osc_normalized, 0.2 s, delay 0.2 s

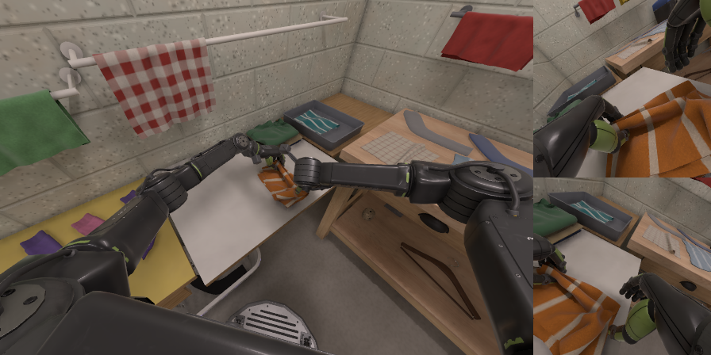R 535 -35 67, 13 20 -97, 77 -64 -3, 59, tips 15 10 124, 21 84 125, 4 84 125, -13 85 122, -28 87 109. L 648 82 26, 5 -30 -95, -65 71 -26, 0, tips 17 -42 122, 20 -58 125, 4 -56 125, -12 -52 120, -28 -54 109. Base. Head 12 48. Camera 102 17 576, 65 14 -74, 21 -98 0

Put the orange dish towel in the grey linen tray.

[-0.011, 0.140, 0.014, 0.047, -0.002, 0.037, 0.40, 0.000, 0.026, 0.001, 0.000, -0.037, 0.000, 0.000, -0.037, 0.001, 0.000, -0.037, 0.001, 0.001, -0.041, 0.001, 0.000, 0.000, 0.000, 0.000, 0.000, 0.000, 1.00, 0.000, 0.000, 0.000, 0.000, 0.000, 0.000, 0.000, 0.000, 0.000, 0.000, 0.000, 0.000, 0.000, 0.000, 0.000, 0.000, 0.000, 0.000, 0.000, 0.000]
